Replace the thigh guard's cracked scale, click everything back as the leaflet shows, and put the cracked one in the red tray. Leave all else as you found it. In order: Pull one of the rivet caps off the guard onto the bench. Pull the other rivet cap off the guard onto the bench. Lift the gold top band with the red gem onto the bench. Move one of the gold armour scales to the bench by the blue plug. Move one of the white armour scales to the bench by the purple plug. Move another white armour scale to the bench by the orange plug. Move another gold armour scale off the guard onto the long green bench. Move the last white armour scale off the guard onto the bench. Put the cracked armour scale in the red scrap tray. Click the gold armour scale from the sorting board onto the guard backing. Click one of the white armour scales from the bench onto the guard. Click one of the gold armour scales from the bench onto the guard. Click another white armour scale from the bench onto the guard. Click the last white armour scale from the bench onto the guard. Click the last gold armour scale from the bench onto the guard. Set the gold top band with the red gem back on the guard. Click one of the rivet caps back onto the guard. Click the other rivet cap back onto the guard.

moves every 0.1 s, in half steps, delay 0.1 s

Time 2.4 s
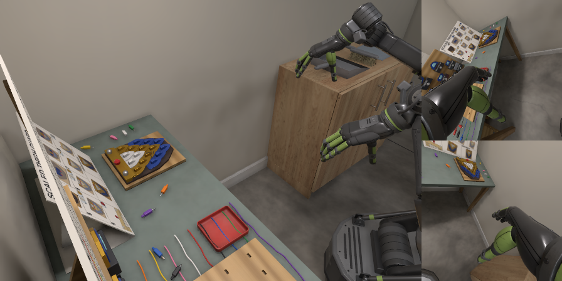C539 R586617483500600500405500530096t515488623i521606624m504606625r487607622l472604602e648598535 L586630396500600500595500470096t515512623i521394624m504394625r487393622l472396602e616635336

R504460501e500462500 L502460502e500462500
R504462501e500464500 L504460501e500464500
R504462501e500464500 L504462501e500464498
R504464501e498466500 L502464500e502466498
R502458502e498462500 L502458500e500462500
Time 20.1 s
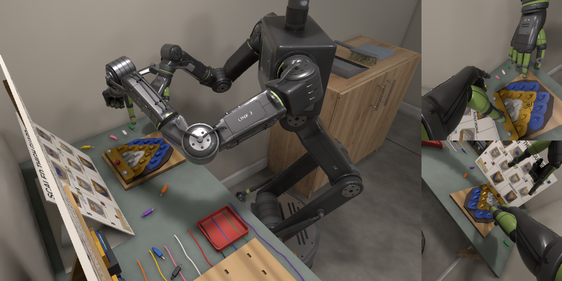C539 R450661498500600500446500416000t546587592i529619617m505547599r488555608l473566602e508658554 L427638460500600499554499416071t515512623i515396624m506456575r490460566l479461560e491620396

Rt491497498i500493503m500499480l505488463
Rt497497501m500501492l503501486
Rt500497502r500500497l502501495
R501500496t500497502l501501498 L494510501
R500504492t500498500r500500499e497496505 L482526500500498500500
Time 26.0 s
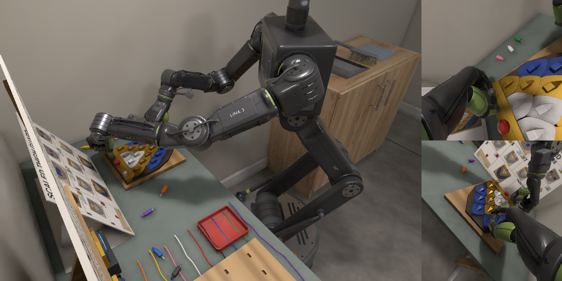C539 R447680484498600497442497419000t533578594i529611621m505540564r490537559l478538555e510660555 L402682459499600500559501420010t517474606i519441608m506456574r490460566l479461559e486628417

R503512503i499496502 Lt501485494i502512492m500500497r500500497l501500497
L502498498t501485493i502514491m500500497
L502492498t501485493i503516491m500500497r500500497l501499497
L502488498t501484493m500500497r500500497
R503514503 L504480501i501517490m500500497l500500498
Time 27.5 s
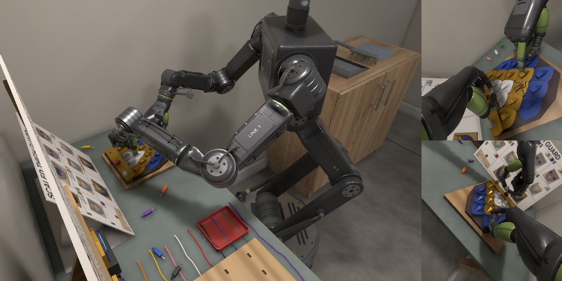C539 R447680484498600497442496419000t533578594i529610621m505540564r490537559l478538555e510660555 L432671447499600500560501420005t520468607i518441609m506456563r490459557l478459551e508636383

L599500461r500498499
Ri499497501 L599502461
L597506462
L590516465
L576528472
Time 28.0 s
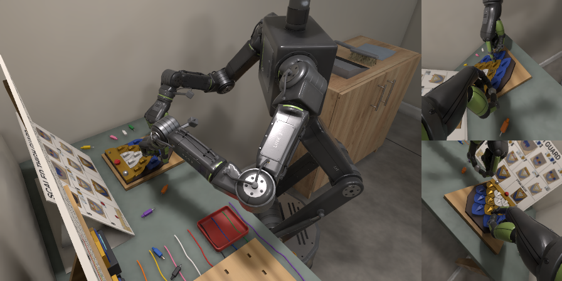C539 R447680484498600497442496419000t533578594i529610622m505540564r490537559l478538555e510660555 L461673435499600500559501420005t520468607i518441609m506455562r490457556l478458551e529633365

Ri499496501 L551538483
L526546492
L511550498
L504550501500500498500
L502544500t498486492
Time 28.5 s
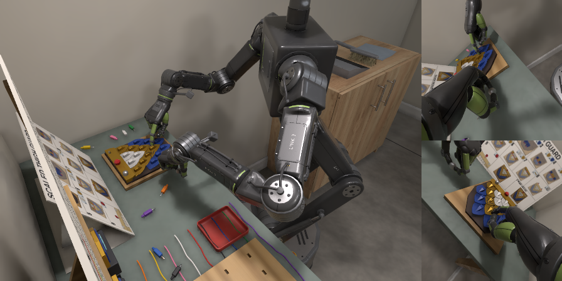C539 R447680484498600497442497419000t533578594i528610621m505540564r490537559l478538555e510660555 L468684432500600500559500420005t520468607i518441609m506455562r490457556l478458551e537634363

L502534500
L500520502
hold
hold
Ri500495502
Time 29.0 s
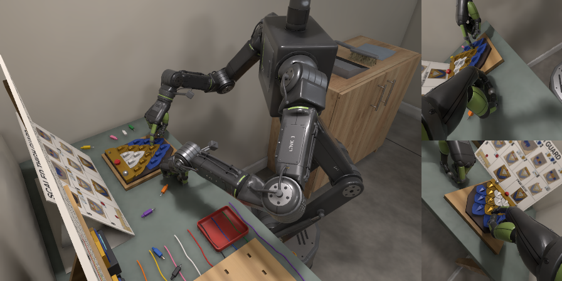C539 R447680484498600497442497419000t533578594i528610621m505540564r490537559l478538555e510660555 L468690432500600501559501420005t519468607i518441608m506455562r490457556l478458551e538635363

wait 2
Lt498490495i502512493
Ri500495502 L500502502t500498499i501503499
L500500502t500502500i500499500
L500494502t501504501i500496500
L502476502t499507500i499491500m500500501r500501501l500500501
Ri500495502 L502454502t499509501i499490499m500501506r500502504l500502504
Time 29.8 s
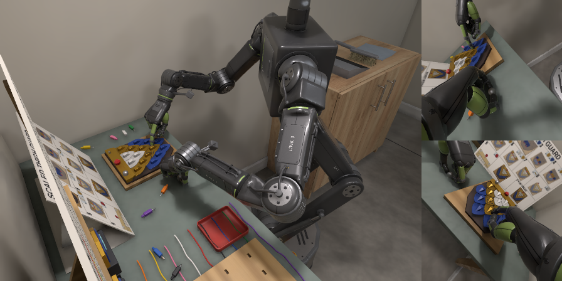C539 R447680484498600497441497419000t533578594i529610621m505540564r490537559l478538555e510660555 L468688433500600500559500420011t519472607i518437608m506455562r490457556l478458551e538635363

L496434501t498503499i499494499r500501503l501503504
L482424498m500500506r500502506l500501504
L449440497m500500506r500501504l500500502
L416466498i500501500m500500506r500500504l500500502
L400484498r500500503
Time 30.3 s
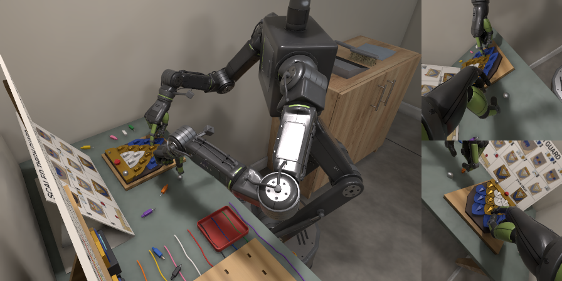C539 R447680484498600497441497419000t533578594i529610621m505540564r490537559l478538555e510660555 L461674432500600500559500420017t517475607i517431608m506456571r490460562l478460556e529633365

L396492499l501500502
Ri499495502 L394494497r500500502
L397494495r500500502l500500502
L409496496l500500502
L425502495
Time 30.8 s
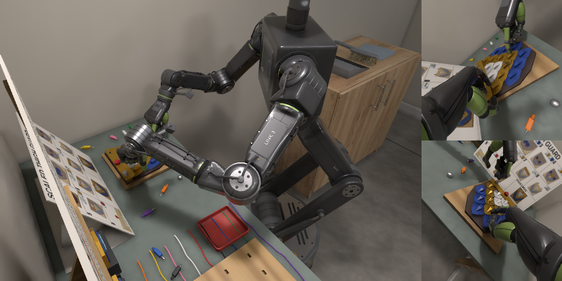C539 R447680484498600497442496419000t533578594i529610622m505540564r490537559l478538555e510660555 L430672431501600501559500419016t517475606i517431608m506456574r490459566l478461559e509634380

L453516498
L480526500
Ri498495502 L496520499
L500508500
L500502500
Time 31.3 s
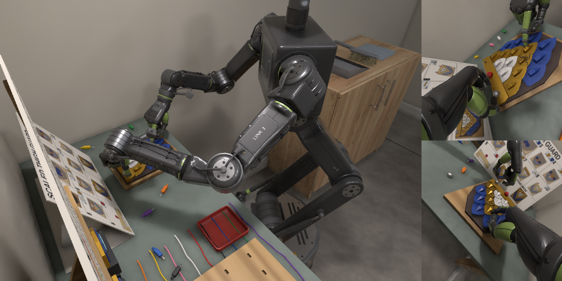C539 R447680484498600497442496419000t533578594i529610622m505540564r490537559l478538555e510660555 L423676430500600500559500420016t517475606i517432608m506456574r490459566l479460559e505635385

L500500500
Ri499495501
hold
hold
L502504500
Ri499494502 L502512498498500502500
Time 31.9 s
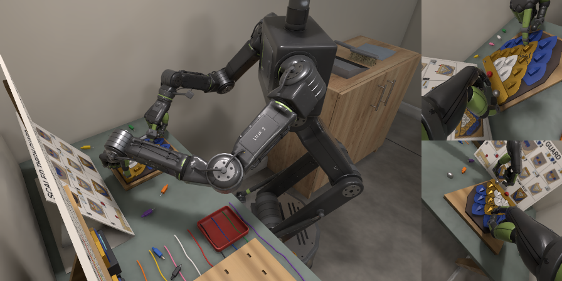C539 R447680484498600497442497419000t533578594i529610621m505540564r490537559l478538555e510660555 L423677430500600500559500420016t517475606i517432608m506456574r490459566l479460559e505635385

L502518498
Ri499493503 L502520500
L502518502
L502512502
Ri499494502 L502508502
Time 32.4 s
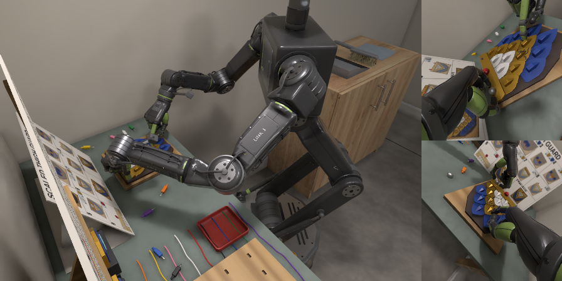C539 R447680484498600497442496419000t533578594i529610621m505540564r490537559l478538555e510660555 L423682430499600499559500420016t517475606i517432607m506456574r490459566l479460559e506637385

hold
Lt500495500i500504501
L502504500
Ri499494503 L502502500
Li500504500
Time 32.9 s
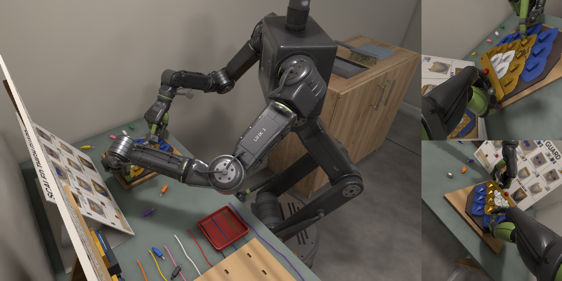C539 R447680484498600497442496419000t533578594i529610622m505540564r490537559l478538555e510660555 L423682430499600500559500420010t517471606i518436607m506456574r490459566l479460559e506637385

Lt500498500i500504500
Ri499495502 Lt500503500i500504500
Ri499494502 Li500504501
Lt500502500i500500501
Lt501493498i501505498m500500499r500500498l500500499
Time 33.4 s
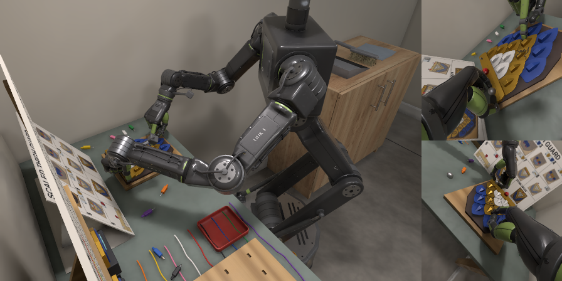C539 R447680484498600497442496419000t533578594i529610622m505540564r490537559l478538555e510660555 L423682430499600500559500420010t517473606i518439608m506456574r490459566l479460559e506637385

Ri499496501 Lt501486495i502510494m500500497r500500497l500500497
Lt502483492i503514491l501500497
Ri499495501 L504498501t502485493i503513492m500500497r500500497
L504492501t502484493i503515492m500500497r500500497l501499498
L504488501t501485493m500500497l500500498
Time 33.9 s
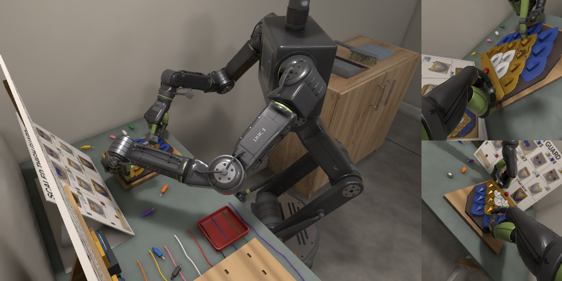C539 R447680484498600497442496419000t533578594i529610621m505540564r490537559l478538555e510660555 L423682430499600499560500420004t518467606i522439608m506456570r490459562l479460556e506637385

L505480503m500500497r500500497l500500498
L504468501t503486491i502516490m500500497r500500497l500500498
Ri498494502 L506452501
L530460496t502490494i503513492m500500497r500499497l500499498
L564470488t500491495i502512493m500500497l500499498
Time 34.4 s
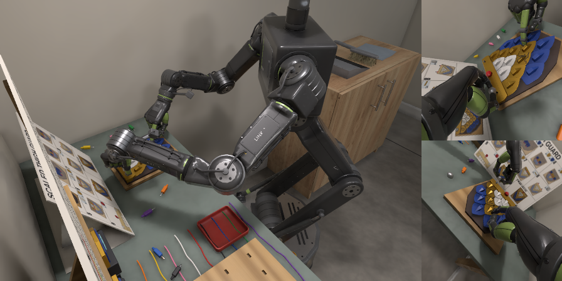C539 R447680484498600497442497419000t533578594i529610621m505540564r490537559l478538555e510660555 L426674429499600499559500420004t519467606i518440608m506456566r490459558l479460553e508635382

Ri499493503 L591484479t499490495
L599494479t500488494i503514492m500499498r499499499l500499499
L599498479t500486493i503515491r499499499
Ri499494503 L599500479t500486492i503516490
L601500480i501516490r500499499
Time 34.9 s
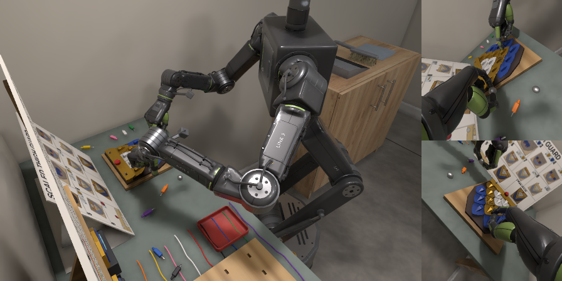C539 R447680484498600497442496419000t533578594i528610622m505540564r490537559l478538555e510660555 L452672423499600499560500420005t518467606i522440608m506455563r490458556l478458551e529632365

Ri499494502 L605500480
Ri499495502 L599504481
L584514482
Ri500495502 L562528487
R503514505i500496501 L539540492
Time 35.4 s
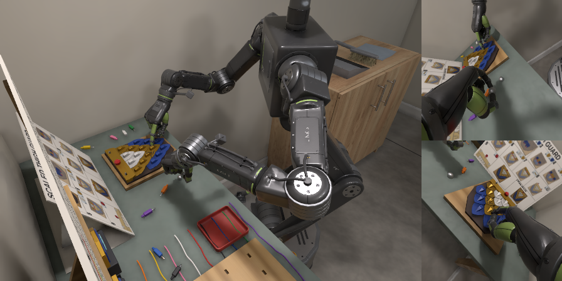C539 R447680484498600497442497419000t533578594i528610622m505540564r490537559l478538555e510660555 L476675418499600499560500420005t518467606i519439608m506455563r490457556l478458551e549617354

L519546496
L509550498500500498500
Ri500494502 L504550501
L502544502
L502532502
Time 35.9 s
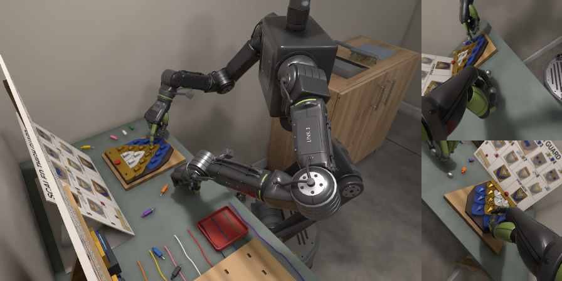C539 R447680484498600497441497419000t533578594i529610621m505540564r490537559l478538555e510660555 L479689418500600500559500420005t518467606i519439608m506455563r490457556l478458551e550621355

hold
L500502500
hold
L500502502
hold
Ri499493502
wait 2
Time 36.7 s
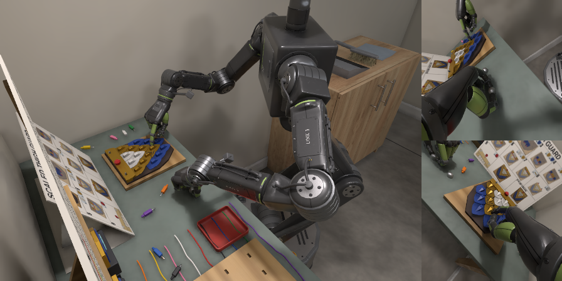C539 R447680484498600497441497419000t533578594i529610621m505540564r490537559l478538555e510660555 L479690418500600500559500420005t518467606i519439608m506455563r490457556l478458551e550622355

R503506505 L500500500t501493497i501509496
R503496505 Lt500500501i500501500
R503480505 L500498500t500502500i500498500
R503464503i500494502 L502494500t500505501i500495500
R496454501i501500500 L502474502t499507499i499492500m500501503r500501502l500501501
R486456499i501505499 L502452502t499507500i498493500m500501507r500503503l500500503
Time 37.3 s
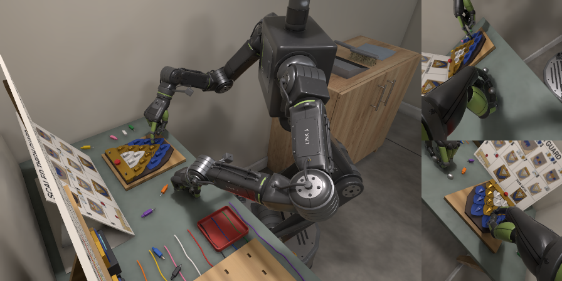C539 R447675484500600500441500419000t533578594i528604623m505540564r490537559l478538555e506657554 L479690418500600500559500420010t518471607i520436608m506455563r490457556l478458551e550620355

R469466499500504500500i500506498e468470495 L500430502t499503500i498496500m500502507r500502506l501502504
R455478498500510500500e464464498 L493416503m500501507r500501504l501502506
R448488496500512500500e464462496 L467426509503500503500m500500505r500500503
R444492494500512500500e464462494 L439448515509500506500r500500502l500501504
R442494493500512500500e468466487 L416468520510500508500m500499502r500500502l500500502e445556527
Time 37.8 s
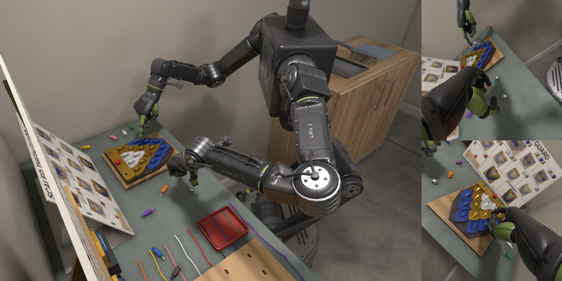C539 R436669483500600500436500423000t533578594i528610621m505540564r490537559l478538555e497648552 L474672419498600502559502420016t517475607i517431608m506457573r490460562l479461558e547619355

R442498495498512502500e474474478 L403480521510500508500r500500502
R444496496498512502500 L399484520512500509500r500500502
R448496496500510502500 L401486521512500509500r500500502
R449496497500510502500 L403486523512500511500r500500502
R449500497500512502500 L402488525510500510500
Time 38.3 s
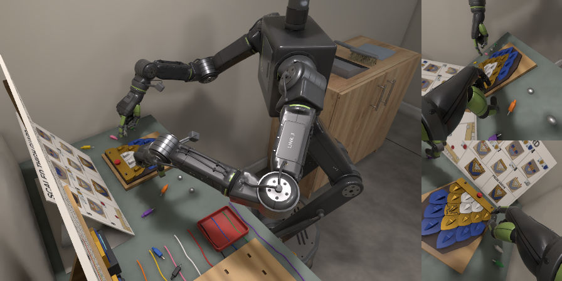C539 R420669481501600500428500430000t533578594i528610621m505540564r490537559l478538555e491641545 L446667424491599513559516420016t517475607i517431608m506456574r490460565l478461559e528633366

R453502498500512502500 L411494521510500510500
R461506499500510502500 L427500516508500508500
R471510500500506502500 L455514508505498507500
R480514500 L481524504
R492516500 L496520501
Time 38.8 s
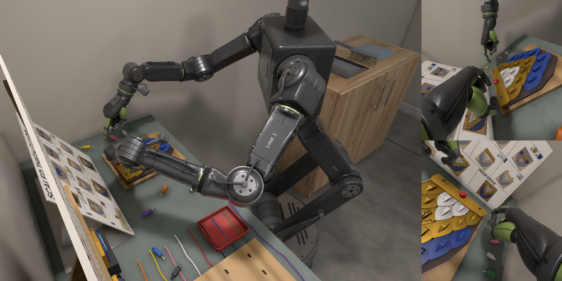C539 R409671480500600500423500436000t533578594i528610621m505540564r490537559l478538555e487636539 L427668429485597520557526422016t517475607i517431608m506456574r490460566l479461559e516638376

R500514502 L502508502500500500500
R502510502 L502502502
R502502502
hold
hold
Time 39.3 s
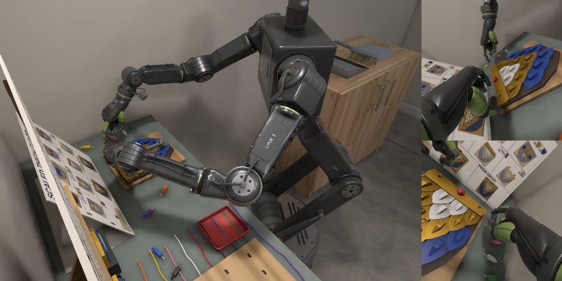C539 R408674480500600500423499436000t533578594i528610621m505540564r490537559l478538555e488637538 L426671429485597521557526422016t517475607i517431608m506456574r490460566l479461559e516638377

hold
Le500522518
Le499538533
Le498540538
Le498536538
Le495534542
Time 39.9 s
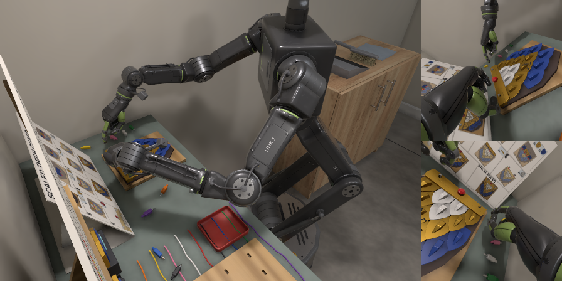C539 R408674480500600500423499436000t533578594i528610621m505540564r490537559l478538555e488637538 L426670429484597521557526422016t517475607i517431608m506456574r490460566l479461559e516647384

Le495532542
hold
Le497506514
hold
hold
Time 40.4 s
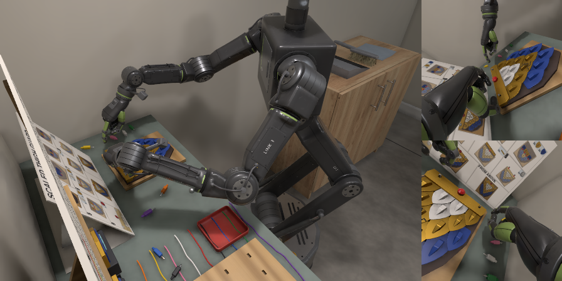C539 R408674480500600500423499436000t533578594i528610621m505540564r490537559l478538555e488636538 L426670429484597521557526422016t517475607i517431608m506456574r490460566l479461559e516651390

hold
hold
Lt500502503i499497505m500500504
Lt501510512i500487514m499498520
Lt502523517i501473516m498477541
Lt498532513i504472511m499453545
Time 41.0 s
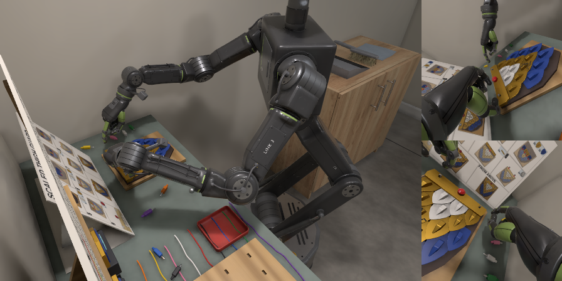C539 R408674480500600500423499436000t533578594i528610621m505540564r490537559l478538555e488636538 L426671429485597520557526422046t519490621i517410624m505447605r490460566l479461559e516651390

Lt498526506i505480504m501441531
Li505492500m502464511
Lt499506499i504495499m501478501
hold
hold
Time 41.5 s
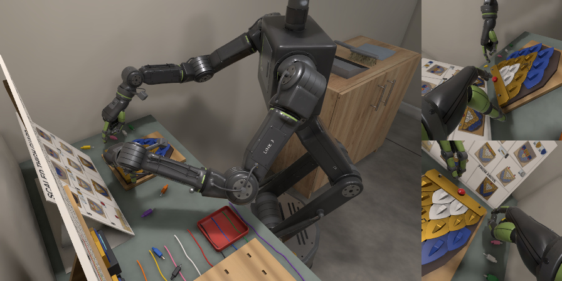C539 R408674480500600500423499436000t533578594i528610621m505540564r490537559l478538555e488636538 L426671429485597520557526422096t515512623i524395625m506394626r490460566l479461559e516651390

R504506501 L504508501t499496501i500503501m500503500
R504514499 L506520501t500489501i500512501m500512500
R505522497 L506526501t500485501i500512501
R502524498 L502526502t500487500i500510499m500511499
R502522500 L502520502t500489500i500509500m500511500
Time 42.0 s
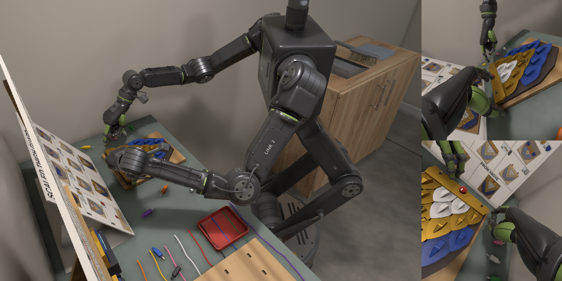C539 R408679479500600500423500436000t533578594i528610621m505540564r490537559l478538555e489638537 L427677429485597521557526422073t515496624i524408625m506408625r490460566l479461559e517653391

R504514501500500500500 L501514504t500489500i500511500m500512500
R509506498 L498506508t500493500i500505500m500510500
R510500494 L495500511t500495500i500504500m500505500
R510498492 L495496511i500501500
R510496492 L496496509t500489499i500506500m500505499r500500498l500500499
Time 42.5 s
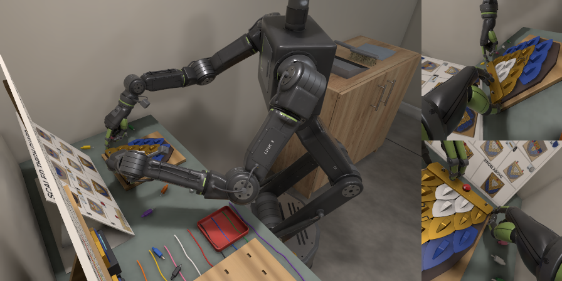C539 R409681478500600500423500436000t533578594i528610621m505540564r490537559l478538555e490639537 L426678430485597521557526422055t515487624i524417626m506418625r490460566l479461559e517653392

L496498507t500498500i500502500m500502500r500500499l501500500
Ri502500500 Lt500489499i500505500m500506499r500500498l500500499
R504494499 L501492504t500501500i500499500m500498501r500500501l500500501
R503488497 L501486504l500500501
R502480498i504501500 L501480504i500499500
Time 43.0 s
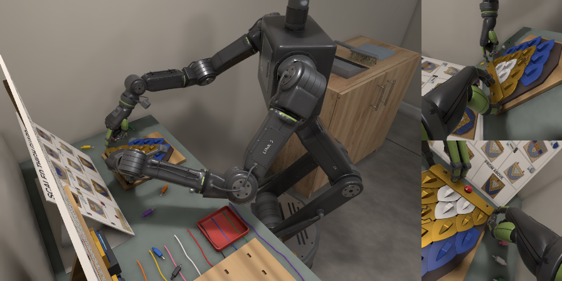C539 R410680477500600500422500437000t533578594i527609621m505540564r490537559l478538555e490639536 L425678431485597520557525422053t515489624i524420626m506421626r490460565l478461559e516653393

R504478501i504501500 L501478504
R504474501 L502474502t500497500
R502472498 L503472503t500496500
R504476499 L503476503
R504482499i503501500 L502482502t500495500
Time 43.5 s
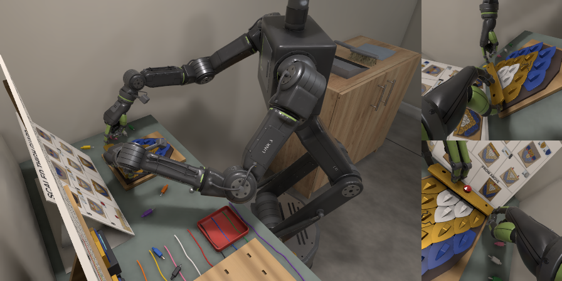C539 R410675477500600500422500437000t533578594i529610622m505540564r490537559l478538555e489638537 L425672431485597520557525422055t515490624i524420626m506420626r490460566l479461560e515651392

R504488499 L500488502t500494500
R504490499i503501499 L502492502t501493500
Ri503501499 Lt501492500
hold
Ri503500499 Lt500492500
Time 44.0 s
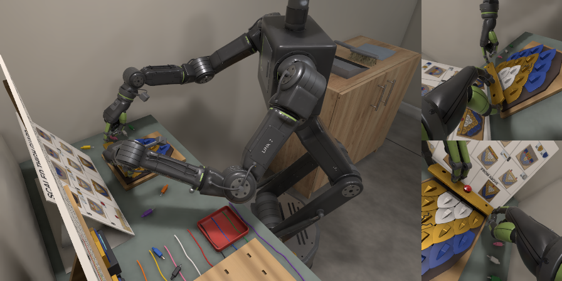C539 R410673477500600500422500437000t533578594i529610621m505540564r490537559l478538555e488637537 L425671431485597520557525422054t515489625i524420626m506420626r490460566l479461560e515651391

Lt500491500
Lt500491499
hold
R507496497i503500500 L503498505
R518496494i504501500 L514498501t501492499
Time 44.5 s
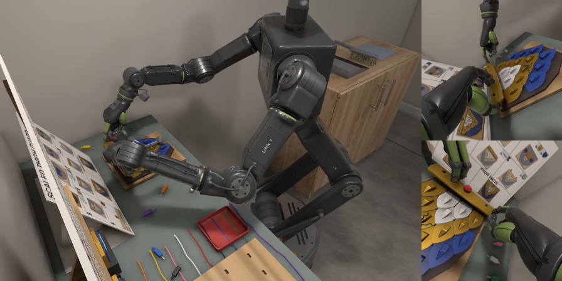C539 R410673477500600500422500437000t533578594i528609621m505540564r490537559l478538555e488637537 L425671431485597520557525422053t515488624i524420626m506420626r490460566l479461560e515651391

R533496489 L530496496
R553496485500496500500 L551496491500498502500t501491499
R568496482 L566498488
R574496482500494500500 L573500486502498500500
R576498480 L574500488t500492500
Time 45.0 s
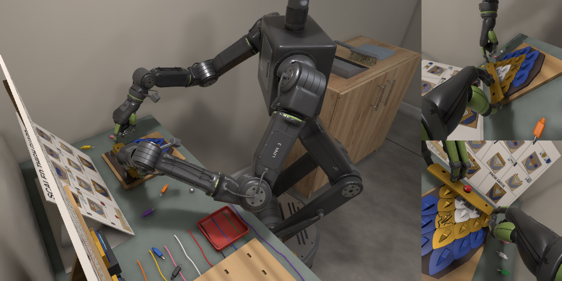C539 R423673474499600500423500436000t533578594i529610621m505540564r490537559l478538555e493645541 L439671427484597520558526423052t515486624i524420626m506420626r490460566l479461560e528655384

R576498480 L574498488
R574496480498496498500 L572498488500498500500
R573496477 L574498488
R573498477500494498500 L576496488e570502479
R576500480500494500500e517520506 L576496488500498498500
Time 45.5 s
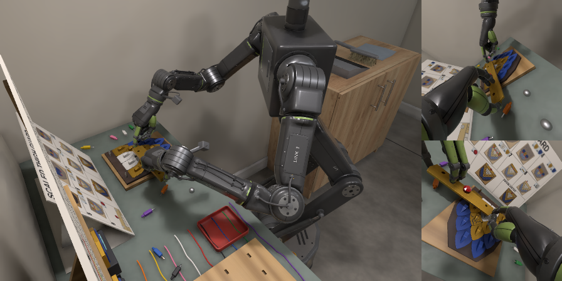C539 R442673469500600500424500435000t533578594i528610621m505540564r490537559l478538555e500653543 L459670423483597520559526424052t515486624i524420626m506420626r490460566l479461560e547655377

R578498481 L577498487
R578498481 L575496486
R577498478500494498500 L575496486500500500500t500493499
R577498476 L575498484500498500500
R579498479i504501499 L575498486
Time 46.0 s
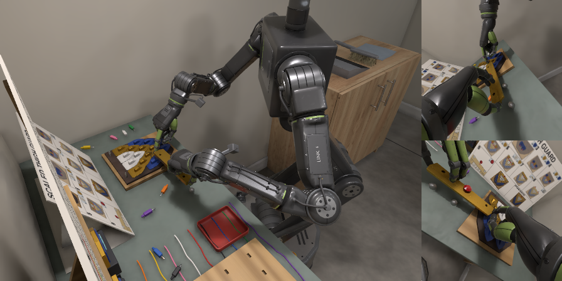C539 R461673464499600500425500434000t533578594i529610621m505540564r490537559l478538555e506658543 L480670418483597519561526425052t515486624i524420626m506420626r490460566l479461560e569653374

R578498481498496500500 L574496488
R578498481498494500500 L572496488500498500500e579496524
R574502480 L568500489e577498534
R568506480500494498500 L562508489
R553516485 L546520494
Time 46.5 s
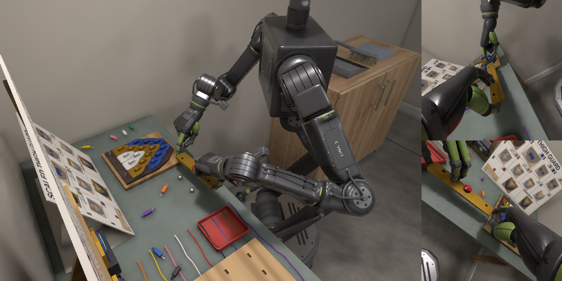C539 R480674460499600500426499433000t533578594i528610621m505540564r490537559l478538555e512663541 L498671414483597519562526426053t515488624i524420626m506420626r490460566l479461560e590651381

R537528492i505500500 L531532499
R521536497 L514538501
R511540498 L503540503
R505536497 L499536504t500490500
R503528497 L499528506
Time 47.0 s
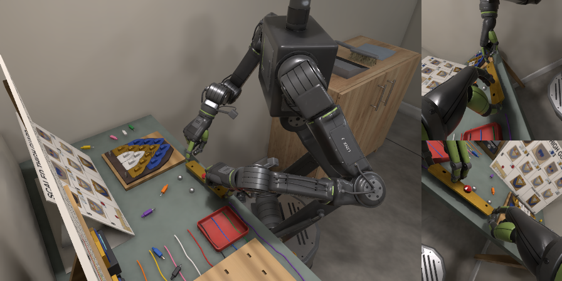C539 R485683459500600500426500433000t533578594i528609621m505540564r490537559l478538555e517666543 L503681413483597519562525426053t515488624i524420626m506420626r490460566l479461560e596652386

R503520497i506501500 L499522504
R504516499 L499516504
R504510499 L497508503t501489500
Ri506502499 L497508503t501489499
Ri506502499
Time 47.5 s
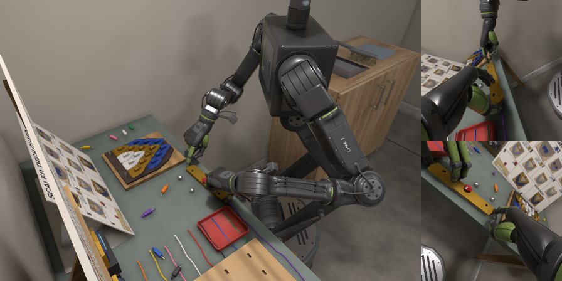C539 R485686459500600500426500433000t533578594i529611622m505540564r490537559l478538555e519667544 L503683413483597518562525426053t514487625i524420626m506420626r490460566l479461560e597652387

hold
Ri506501499
Ri506500499
hold
R498500502i506500499 L500504500
R492500506i506499499 L505500495
R489498512i504498500 L508500492
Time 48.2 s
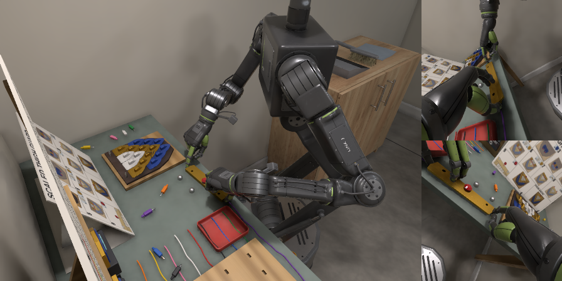C539 R484687459500600500426500433000t533578594i531612621m505540564r490537559l478538555e519667545 L503684412483597518562525425049t515484624i524420626m506420626r490460566l479461560e597652387

R488498516i502497500 L511498488
R491496514i502498500 L510498490t500498500
R495496511i496499501 L506498493t500506501
R497494505i495501501 L502494498t500508501
R498488502 L502488500t500508501
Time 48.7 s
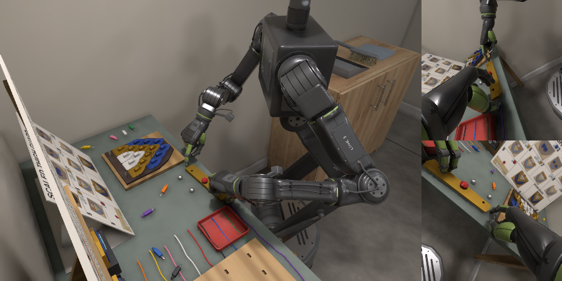C539 R482686462500600500427500432000t533578594i532609621m505540564r490537559l478538555e518666547 L506683410483597519562526426046t515481624i524420626m506420626r490460566l479461560e599651387

R500472500 L500472500t500504500
R500456502 L498454502
R499438504 L490440508
R492428508e458474486 L475436513t500494500i500506500m500507500
R464438525500494500500e440456519 L444452522499500496500t500488500i500512500m500513500
